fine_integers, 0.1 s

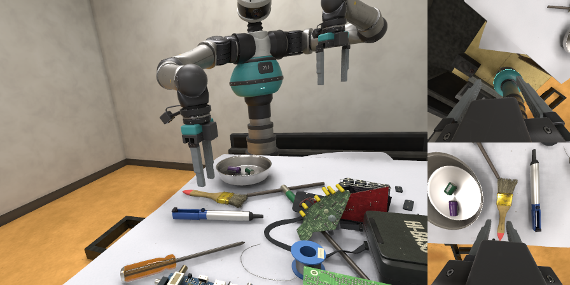R 468 -396 798, 0 1 -100, 69 -73 -1, 34. L 350 85 973, 0 0 -100, 0 -100 0, 80. Camera 988 -509 1031, -93 26 -27, 30 95 -12
46828,-39563,79762,-29101,-11579,-102,3390,34994,8549,97330,-31412,-14,-6,8000

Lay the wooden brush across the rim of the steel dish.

46817,-39698,79118,-29219,-11621,-39,3390,34954,8548,97348,-31415,-14,1,8000
